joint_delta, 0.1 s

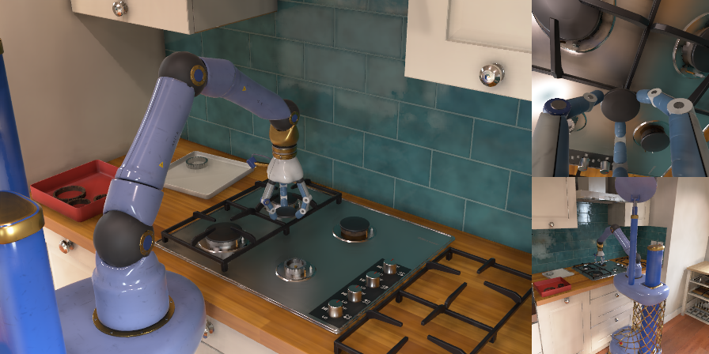R joints -16 37 -18 91 13 54 9, 567 37 75, 0 0 -100, 97 -25 0, 53, tips 0 -35 146, 31 17 146, -29 17 146. Torso joints 594. Base. Camera -598 -966 882, 67 61 -42, 66 -75 -3

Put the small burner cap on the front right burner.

R534460516566482469397485t500505498i493496498m507497498 B500500500
